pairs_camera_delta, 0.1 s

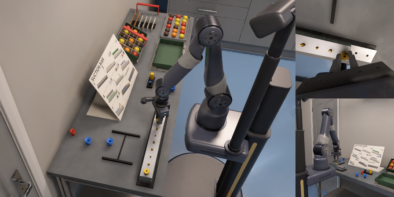R 57 108 1496, -5 71 71, -32 -68 66, 25. Base. Camera 1213, 5 -71 -71

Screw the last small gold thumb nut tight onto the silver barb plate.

position x=+0 y=+0 z=+0 rotation rx=-1.4 ry=+19.3 rz=+19.3 grip=-10 | base forward=+0 left=+0 turn_left=+0.0
